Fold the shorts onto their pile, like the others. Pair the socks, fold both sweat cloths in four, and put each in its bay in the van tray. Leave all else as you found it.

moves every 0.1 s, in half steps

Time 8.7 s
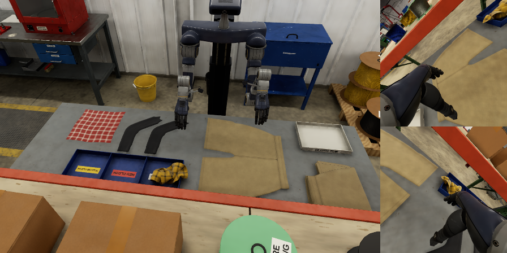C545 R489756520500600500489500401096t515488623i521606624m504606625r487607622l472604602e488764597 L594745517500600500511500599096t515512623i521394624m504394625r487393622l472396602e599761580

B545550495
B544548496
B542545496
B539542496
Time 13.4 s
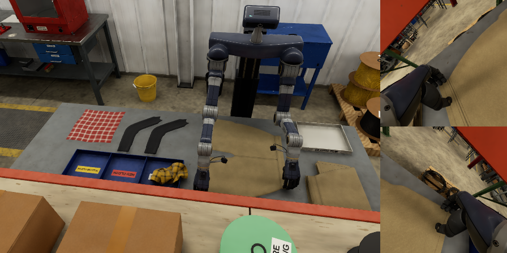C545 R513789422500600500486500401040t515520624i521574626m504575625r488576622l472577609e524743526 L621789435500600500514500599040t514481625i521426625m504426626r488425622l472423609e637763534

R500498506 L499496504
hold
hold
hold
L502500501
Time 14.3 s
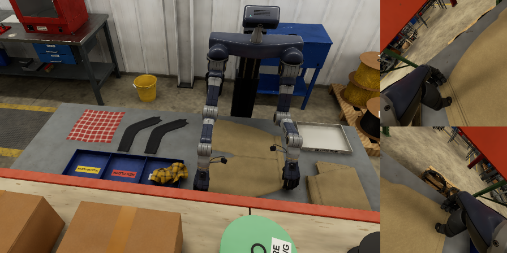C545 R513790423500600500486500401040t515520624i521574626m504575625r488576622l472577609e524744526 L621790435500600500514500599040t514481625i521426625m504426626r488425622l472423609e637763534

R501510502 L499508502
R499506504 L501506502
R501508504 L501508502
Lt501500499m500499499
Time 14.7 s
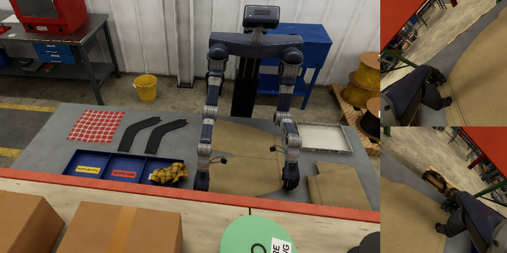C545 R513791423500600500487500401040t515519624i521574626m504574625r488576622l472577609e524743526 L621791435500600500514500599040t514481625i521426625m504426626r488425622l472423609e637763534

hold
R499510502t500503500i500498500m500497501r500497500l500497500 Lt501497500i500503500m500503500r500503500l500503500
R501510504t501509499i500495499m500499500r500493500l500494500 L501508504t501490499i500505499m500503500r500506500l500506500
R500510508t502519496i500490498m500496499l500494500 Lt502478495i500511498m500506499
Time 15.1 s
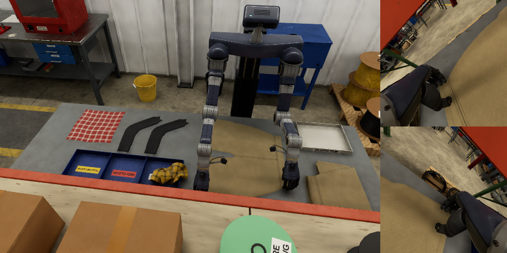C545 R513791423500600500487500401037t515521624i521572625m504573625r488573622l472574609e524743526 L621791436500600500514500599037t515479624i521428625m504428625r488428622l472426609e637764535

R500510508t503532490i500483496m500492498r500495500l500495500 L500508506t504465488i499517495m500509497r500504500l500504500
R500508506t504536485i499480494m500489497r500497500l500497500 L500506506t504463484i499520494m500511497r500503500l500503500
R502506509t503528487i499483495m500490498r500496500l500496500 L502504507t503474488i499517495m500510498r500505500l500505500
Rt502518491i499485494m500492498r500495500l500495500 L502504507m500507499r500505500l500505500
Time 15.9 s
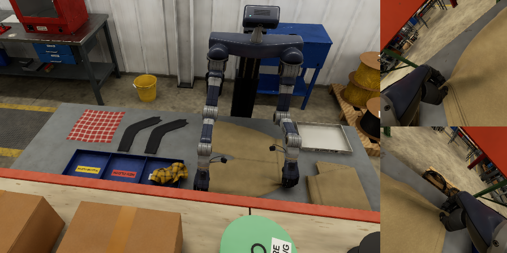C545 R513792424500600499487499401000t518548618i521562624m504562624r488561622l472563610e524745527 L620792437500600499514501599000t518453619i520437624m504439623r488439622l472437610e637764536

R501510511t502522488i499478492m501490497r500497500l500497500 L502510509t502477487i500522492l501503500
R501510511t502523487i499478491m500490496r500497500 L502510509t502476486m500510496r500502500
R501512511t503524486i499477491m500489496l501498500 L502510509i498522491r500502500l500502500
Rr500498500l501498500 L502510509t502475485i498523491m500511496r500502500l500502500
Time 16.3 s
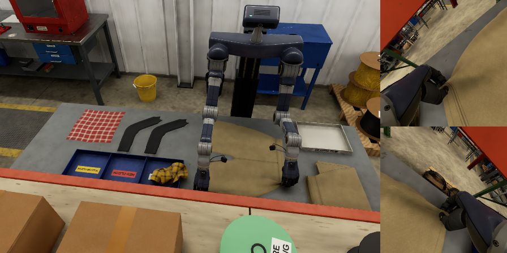C545 R513791425500600499487499401000t518548619i522561625m504561624r488557622l472559610e525746528 L621791438500600499514501599000t519453619i521438625m504440624r488443622l473441610e637765537

R500510508i498476490
Rt502525485m501489496r500498500l500498500
Ri499475490 L500510506t500473484i495523490m500511495r500502500l500501500
Rm501489495 Lt500473484
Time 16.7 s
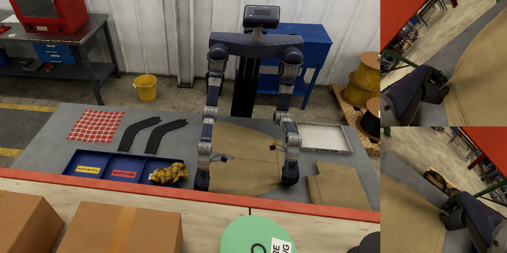C545 R513791425500600499487499401000t517547619i520561625m503560625r488555622l473557610e525747528 L621791438500600499513501599000t520454620i524439625m504441624r488444622l473442610e637765537

Rt503526485m501489495 Lm501511496l500501500
R500512506i499475489m501488495r500499500l500499500 Li502525490
Rt503527484 Ll500501500
Ri498474489r500498500 Lt501473484
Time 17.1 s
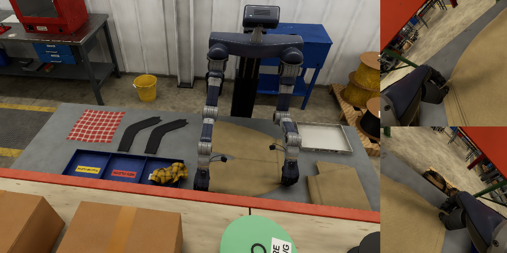C545 R513791425500600499487499401000t519548620i523561626m503559625r488554622l472556610e525747529 L621791438500600499514501599000t521454620i522439625m505442625r488446622l473443610e637765537

Rm501489495l500499500 Lm500511495r500501500l500501500
R500508506t502526484l500498500 L499508504t499472483
R502496509502500501500i496473488r500499500 L498498506l500501500
R501478511500502500500 L498488508500502500500i496525489
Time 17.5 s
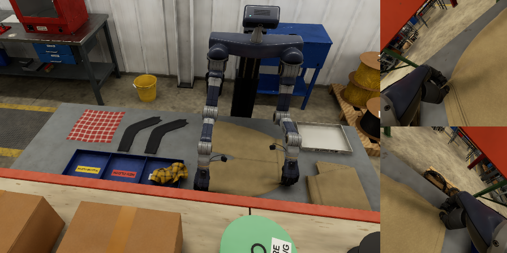C545 R513791426500600499487499401000t518549619i523561626m503555623r488552622l472554610e525747529 L621791438500600500513500599000t522454620i523439626m504442625r488447622l472444610e637765537

R502458513498502501500m501492496 L498476508t499472483
R504444516496500501500 L499468510496500499500r500501500
R505442520496500501500 L500468513496500501500t498471483m500511495l500501500
R506444523496500501500i497472488 L500474513496500501500
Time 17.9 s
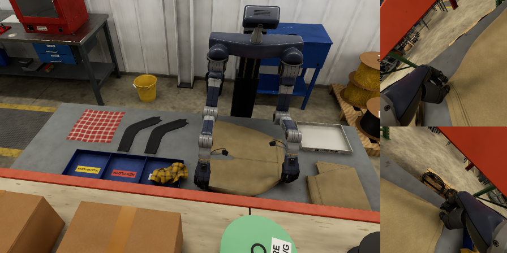C545 R514780429499600497486497401000t518550619i523561626m503555623r488552622l472554610e525750531 L620785440500600497514503599000t524454620i527439626m504443625r488447622l472445610e637765538

R508446523496500501500 L502478509496500501500i493525489
R507448527496500501500t503526484 L500480508496500501500m501511495
R504448530496500501500 L501482511494500500500t498471482i494526489
R504448530496500501500m501491496 L500482513494500500500i496527488r500501500
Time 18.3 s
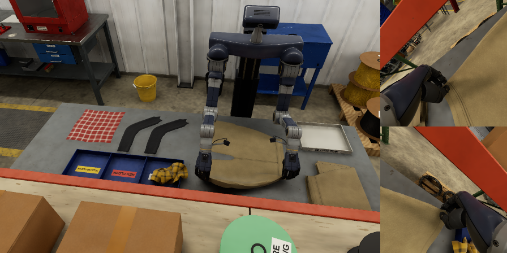C545 R515769434498600493486492401000t517550620i521561627m503555623r488552622l472554610e525752534 L621781442500600493514507599000t522453620i522438626m504445624r488448622l472446610e637766540

R505452533494500500500t503527483i498471487r500499500 L500484513494500500500l500501500
R506456535494500500500l500499500 L501486511493500502500i498528488
R506458537496500501500m502491496 L501486511493500502500
R504460537496500501500t503527483 L503484511494500500500m501510495
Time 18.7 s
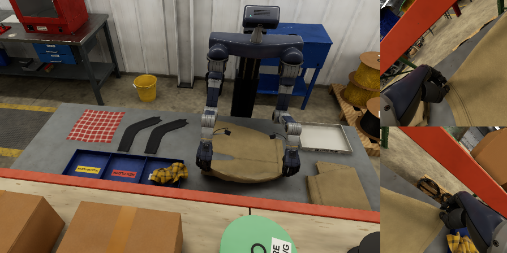C545 R516759441498599488486488402000t518550620i522561627m503554624r488551622l472553610e526755537 L621778444499599488514512598000t522453620i522438626m504445625r488449622l472447610e638767543

R506462537494500500500 L502484513494500500500t499471482
R507464542494500500500 L502486513493500502500
R507466546494500500500 L502486513493500502500
R509470548494500500500 L502486513494500500500
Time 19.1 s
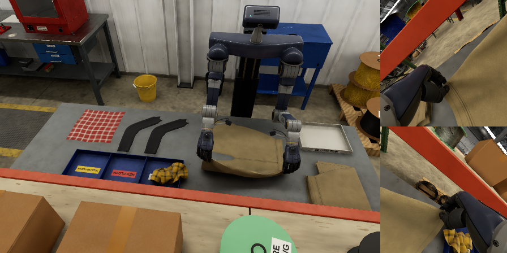C545 R518751450497598483486482403000t518550620i523562627m504554624r488551622l472553610e526758541 L621775446498598483514517597000t522453621i521438627m504445624r488449622l472447609e638768546

R508472552494498500500 L502488515494500500500i498529488
R508474552493498502500 L502488515493500502500
R507478548494500500500 L502490513493500502500
R507484542496500501500 L503492511494500500500t499470481i498529487m501510495r500501500
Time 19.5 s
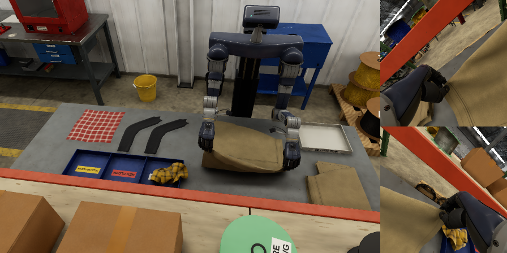C545 R519745461497597477486477404000t518550620i523562627m504555624r488551622l472553610e527761546 L621772449497597478514523596000t522453621i521438627m504446624r488449622l472447609e638769550

R505488533498500501500 L504494509l500501500
R504492522 L503496505498500499500m500510495
hold
L499498502
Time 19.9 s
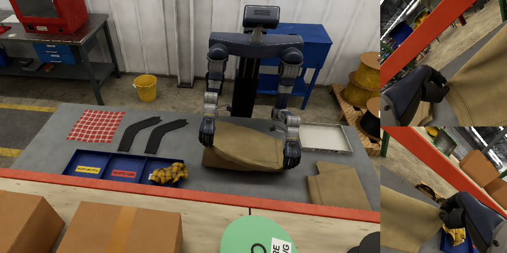C545 R520744465496597476487476404000t518550620i523562627m504555624r488551622l472553610e527762548 L622771449497597476514524596000t522453621i522438627m503445625r488449622l472448610e639770551

hold
hold
B498500500
B490500500
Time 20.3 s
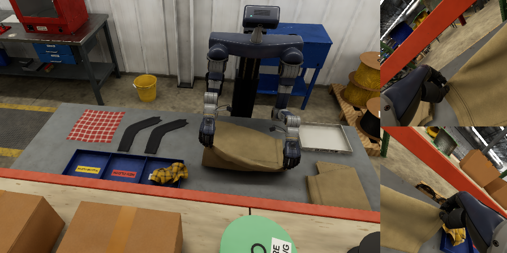C545 R520744465496597476487476404000t518550620i523562627m504555624r488551622l472553610e527762548 L622771450497597476514524596000t522453621i522438627m503445625r488449622l472448609e639770552

R501498504498500499500 B476500500
B461501500
B451501500
B445501500
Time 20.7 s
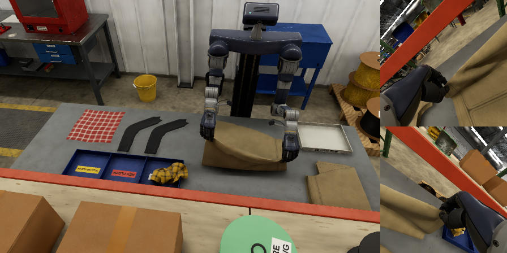C545 R522744481497597475487475404000t518550620i523562627m504555624r488551622l472553610e530763564 L624771465497597476514524596000t522453621i522438627m503445625r488449622l472448609e641770567

B443501500
B447501500
B455501500
B466500500
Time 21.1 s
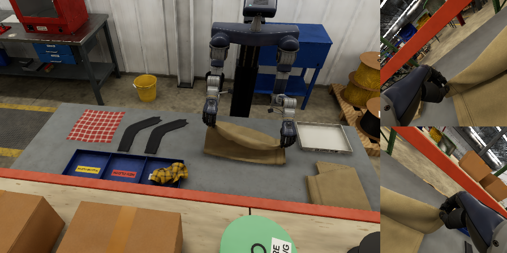C545 R526743505497597475487475404000t518550620i523562627m504555624r488551622l472553610e534762587 L628771489497597476514525596000t522453621i522438627m503445625r488449622l472448609e645770590

B480500500
hold
hold
hold
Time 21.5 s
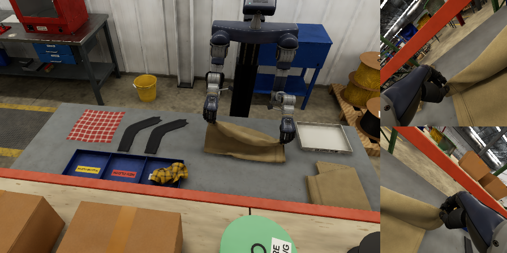C545 R527744509497597475487475404000t518550620i523562627m504555624r488551622l472553610e534762592 L628771493497597476514524596000t522453621i522438627m503445625r488449622l472448609e645770595

hold
hold
hold
hold
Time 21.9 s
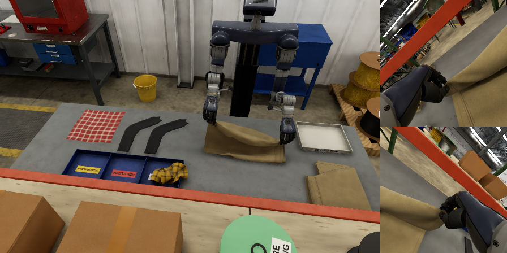C545 R527743509497597475487475404000t518550620i523562627m504555624r488551622l472553610e534763592 L628771493497597476514524596000t522453621i522438627m503445625r488449622l472448609e645770595

hold
hold
hold
hold
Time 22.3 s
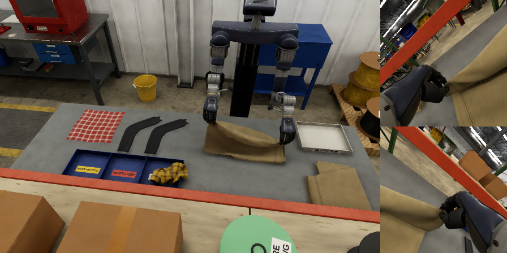C545 R527744509497597476487475404000t518550620i523562627m504555624r488551622l472553610e534763592 L628771493497597476514524596000t522453621i522438627m503445625r488449622l472448609e645770595

hold
hold
hold
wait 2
R503504518 L502500507
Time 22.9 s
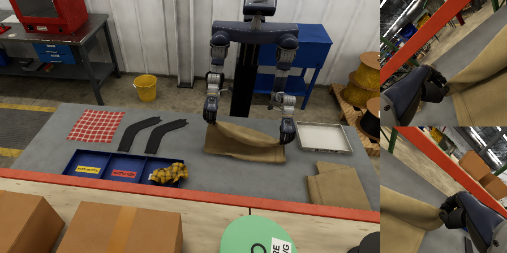C545 R527744509497597475487475404000t518550620i523562627m504555624r488551622l472553610e534763592 L628771493497597476514524596000t522453621i522438627m503445625r488449622l472448609e645770595

R505512533498500501500 L502504513498500501500
R507518546496500501500 L503506518496500501500
R510522553494500500500 L505508520494500500500
R507528554494500500500 L504508522493500502500
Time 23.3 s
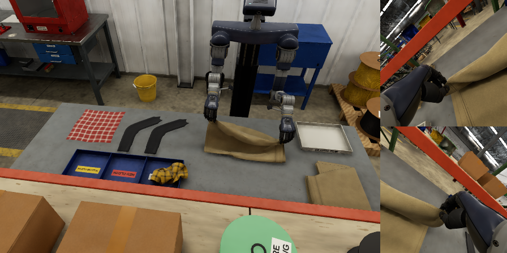C545 R529749519496596472487471405000t518550620i523562627m504555624r488551622l472553610e537767603 L629773497496596472514528595000t522453621i522438627m503445625r488449622l472448609e646771600

R506530552496500501500 L502508521495500503500
R506532550496500501500 L503510518496500501500
R506534550496500501500r500499500 L504512516494500500500
R507536548496500501500 L505514518494500500500
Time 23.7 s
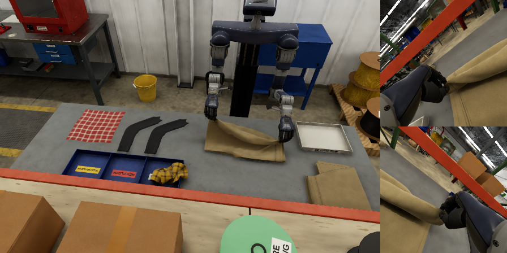C545 R530756530495595468487468406000t518550620i523562627m504555624r488551622l472553610e541772621 L630776500496595468514532594000t522453621i522438627m503445625r488449622l472448609e647772608

R507534546494500500500 L505514518494500500500
R507534546494500500500 L504512516493500502500
R506536543494500500500 L504512516495500503500
R507540542494500500500 L502514515496500501500
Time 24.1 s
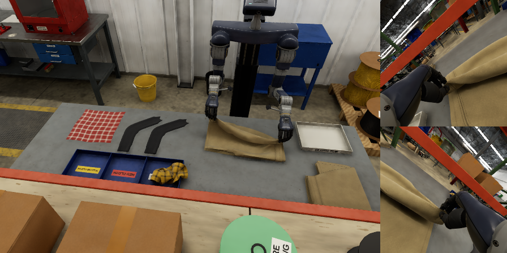C545 R531764539495593464487463408000t518550620i523562627m504555624r488550622l472553610e547770642 L630779503495593464513536592000t522453621i522438627m503445625r488449622l472448609e647772615

R509544542494500500500 L502516513494500500500
R507546540494500500500 L502516513494500500500
R506546537494500500500 L502516513494498500500
R506548535493500502500 L502518513493500502500
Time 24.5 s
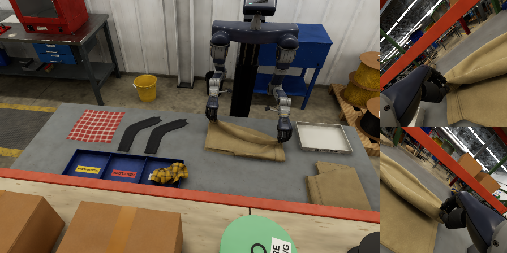C545 R533773546495591460487460409000t518550620i523562627m504555624r488550622l472553610e552763662 L631782505495592460513540591000t522453621i522438627m503445625r488449622l472448609e648771622

R505550533495500503500 L500520513493500502500
R504546528496500501500 L503518511494500500500
R501540525494500500500m501490495 L502514509496500501500
R500530521 L502510507496500501500
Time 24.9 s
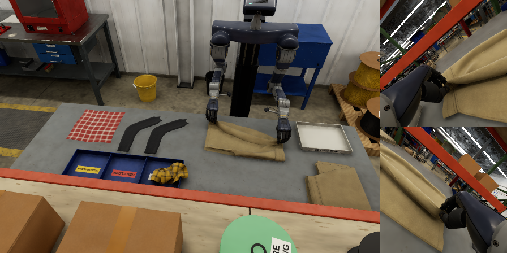C545 R534784553494589456488455411000t518550620i523562627m504555624r488550622l472553610e553755674 L631786507494590456512545589000t522453621i522438627m503445625r488449622l472448609e648770627

R500520515 L501508504
hold
R499502504 L501502502
R499500502
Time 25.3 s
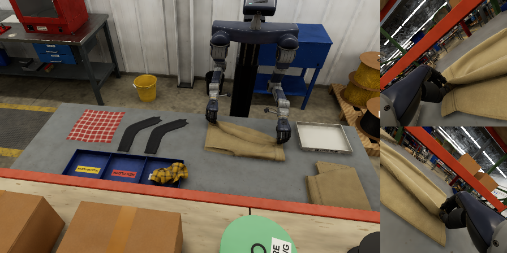C545 R534786554494589456488455411000t518550620i523562627m504555624r488550622l472553610e553753676 L631787508493589455513545588000t522453621i522438627m503445625r488449622l472448609e648770629

hold
L499498502
hold
Rt502524486i497472489m501491496r500501500 Lt499473484i497527488m502510495l500499500
R501500504502500501500t499510495i497482493m500496498r500504500l500503500 L501498502504500499500t496487494i498518493m501505497r500496500l500496500
R502500509506500500500t497487503i499497497m500506500r500508500l500512500 L500498506509500498500t493510502i498503498m501494500r500492500l500491500
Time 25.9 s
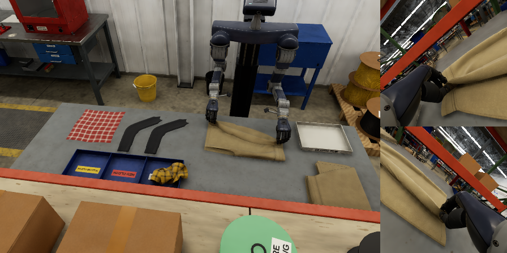C545 R534787554494590456488456411000t518550620i521562627m504555625r488551622l472553609e553753676 L631787508494590457513544589000t523453621i524438627m504445625r488449622l472447609e648770628

R501500511509500498500t497480504i500502498m500510500r500513500l500511500 L502498509511498499500t492517503i497498498m500491500r500487500l500490500
R501500511509500498500t497478504i500501498m500509501r500509500l500506500 L502498509511498499500t492518503m500492500r500491500l500490500
R501502511509500498500t498481502i500508500m500510501r500510500l501508500 L503498511511500497500t495519502i500491500m500490500r500490500l500492500
R503502511509500498500t500491501r500508500l500508500 L502498513511500497500t499509501i500493500m500494500r500493500l500492500
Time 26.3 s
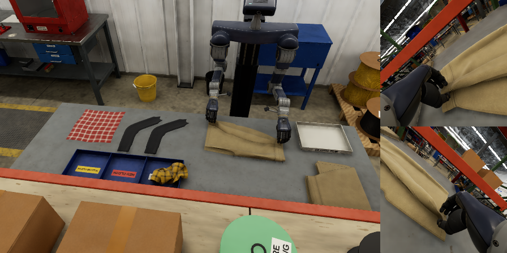C545 R534787557494592462487461409018t515530624i521563625m504564625r488563622l472563610e554753676 L631787510495593463512537592018t515470624i521437625m504436625r488437622l472436609e648771626

R502502513507500498500i500505500 L502498513509500498500m500496500r500494500l500494500
R502502513506500500500 L500498515508500500500t501499500
R502500515506500500500i500501501 L501500517508500500500
R500500515506500500500l500501500 L501500517507500498500
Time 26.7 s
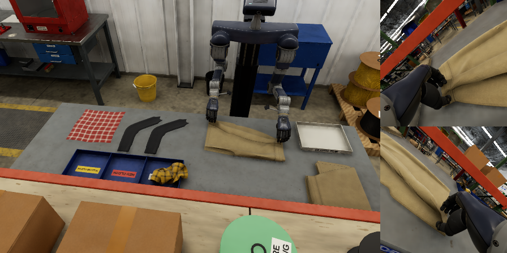C545 R534788560495594467487467406030t515524625i521569625m504569625r488570622l472571610e555753676 L632787513496596471513530595030t514476625i521431625m504431625r488430622l472429610e648771626

R499500516506500500500 L503498518507500498500
R502498515504500499500 L501498519506500500500
R502500513504500499500 L503500518504500499500
R503500511 L502502515504500499500
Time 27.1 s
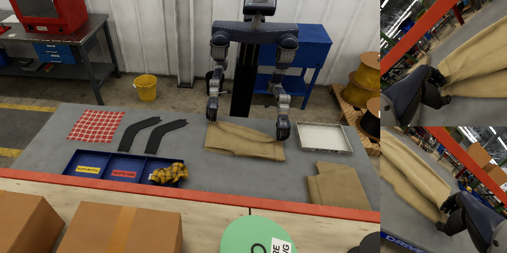C545 R535788563496596471487471405030t515524625i521569626m504569625r488570622l472572610e555751678 L632787517497597475513525596030t514476625i521431625m504431625r488430622l472429609e648770627

R502500509 L501500511
R500500506 L500498506
hold
hold
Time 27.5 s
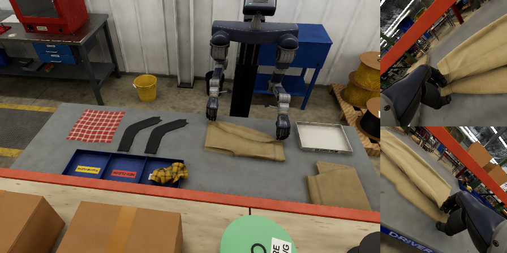C545 R535788564496596472487471405030t515524625i521569626m504569625r488570622l472572610e555750679 L633788519497597476513524596030t514476625i521431625m504431625r488430622l472429609e648770628

hold
hold
hold
R502500501
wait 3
R499480498501502498500 L500480500500504500500
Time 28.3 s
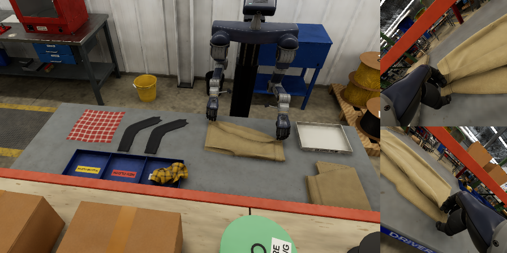C545 R535788564496596472487471405030t515524625i521569626m504569625r488570622l472572610e555750679 L633788519497597476513524596030t514476625i521431625m504431625r488430622l472429609e648770628

R498464493502508499500 L501464498500510500500
R501464484502512499500 L498466493500512500500
R503474474502512499500t500502500i500498500r500498500l500498500 L495476488502512501500t501498499i500502500m500502500r500502500l501501500
R506486466504512499500m500498500 L486488485502514501500t501494499i500501500m500501500
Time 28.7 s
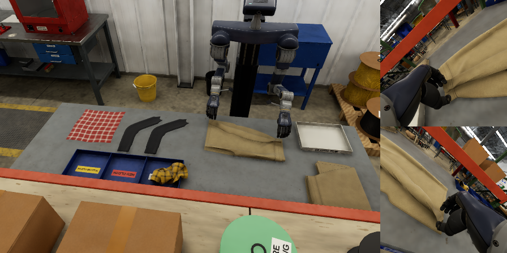C545 R535781560495596474479473406030t515524625i521569626m504569625r488569622l472571610e559755672 L632781517495597477521524595029t514475624i521431625m504431625r488431622l472429609e648771622

R509496461507512498500t500505500i500496500m500496500r500496500l500496500 L473496484504514499500t501496500i500501500m500503500r500503500l500503500
R518500453507512496500t500505499i500496499m500499500 L459498482507512498500i500503500m500503500r500503500l500504500
R524500447509510496500t501513497i500492498m500497499r500493500l501493500 L449498481507510498500t500497500m500505500r500505500l500505500
R528500439511510497500t500504500i500495500m500495500r500495500 L438500478507510498500t500496500i500503500m500505500r500505500l500506500
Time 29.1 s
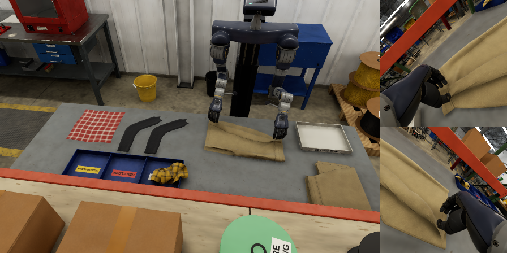C545 R538781551495598479471479407021t515529624i521564625m504567625r488566622l472568610e555765656 L625780513494598481529520594023t515471624i521433625m504434625r488434622l472432610e647772613

R531500436511508497500m500491501r500495500l500494500 L432502476509508496500i500507500m500505500r500505500l500506500
R533500437511506497500t499499502i500497501m500496501r500495500l500495500 L430502477511506497500t500497500i500509500m500505500r500505500l500506500
R534502441511506497500t500502501i500495500m500494500r500495500l500494500 L433502479509506496500t500496500i500504500m500505500r500505500l500506500
R529500452507504496500t500505500i500494500m500494499r500495500l500494500 L447502482507504498500i500504500m500505500r500505500l500506500
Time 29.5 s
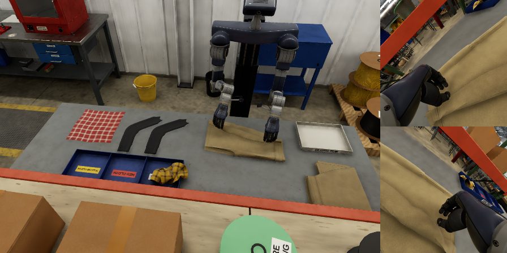C545 R546781536496599490464489407010t515533625i521558626m504559626r488558622l472559610e542772632 L608781507496599490536511593010t515467624i521442625m504441625r488441622l472441610e645771600

R520498466505502497500t500506500i500494500r500495500l500494500 L464502489504502499500t500496500i500504500m500505500r500505500l500506500
R511498484t500506500i500494500m500494500r500495500 L482500497t500496500m500505500r500505500
Rt500506500r500496500 L495498503t499496500i500505500m500505500r500505500l501503500
Rt500508497i500494498m500498499 Lt499496500i500504500
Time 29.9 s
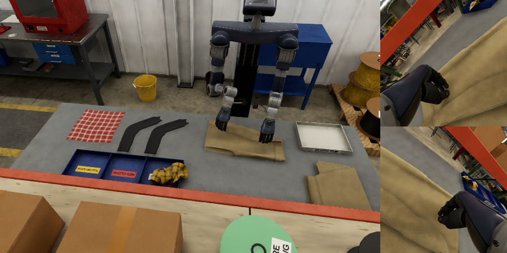C545 R549781531497600492463492407000t515540625i521552626m504552626r488552622l472553610e539772624 L603782506497600492537508593000t515462624i521446625m504448625r488447622l472446610e643770596

Rt502519492i499489495m501495497 Lt500496500i500504500
Rt503528487i498484493m501493496 Lt500497499i500502499
Rt506540476i497477488m501489495 L500500500t502486495i500508497m500504498
R500506500501500498500m500489495 L501508498501500498500t504472486i499515493m501508496
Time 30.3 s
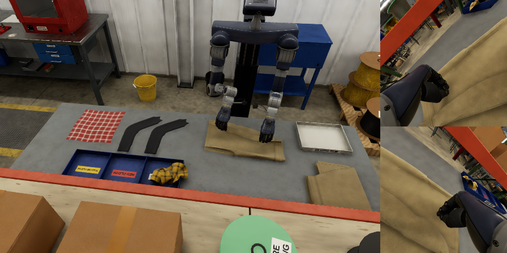C545 R549781531497600492463491407000t515551621i524546624m505551625r488551622l472553610e539772624 L603782506497600492537509593000t515458624i521448625m504450625r488449622l473447610e643770596

R500516500502500499500t506531480i494484491 L499516496502500499500t506461477i498522489m501511494
R500524500t506524485i496485492m501490495 L497522495504502499500
R501526498502500499500t505511495i498491496m502496498 L497524497t506469480
R500524500502500499500t505511494 L498522499502500499500i497522489
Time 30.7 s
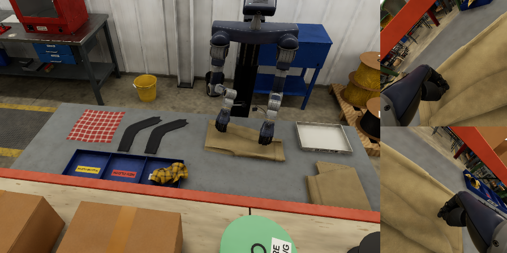C545 R549786530498600494463494407000t513556619i522547624m502548624r488551622l472553610e539772626 L603787505497600495537506593000t513448620i521450625m502452624r488449622l473447610e643770595

R501518502m502495497 L501518502t506476486i498519491m503507496
R505514510t504511494i497490495m502495497 L504512507t506478487i498518491
R510508517t504514492i497488494m502494497 L508510517t506479488i498517492m502507496
R512502524500500500500t505517490i497485493m501493496 L510504524t507470480i497523488m501512494r500504500l500504500
